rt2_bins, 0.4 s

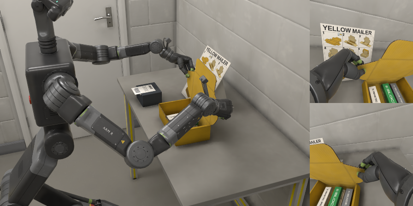R 640 -169 994, 14 73 -67, 98 -19 0, 0, tips 15 37 124, 22 51 125, 4 51 125, -12 52 122, -27 49 109. L 646 168 993, 11 -73 -67, -99 -15 0, 0, tips 15 -38 124, 21 -52 125, 4 -53 125, -13 -52 122, -27 -50 110. Base. Camera 24 -1335 1802, 24 82 -51, 96 -29 -3

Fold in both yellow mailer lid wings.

0 122 129 128 131 127 117 255 128 128 128 128 128 128 128 128 128 128 128 128 128 128 128 123 127 128 125 127 139 255 128 128 128 128 128 128 128 128 128 128 128 128 128 128 128 128 128 128
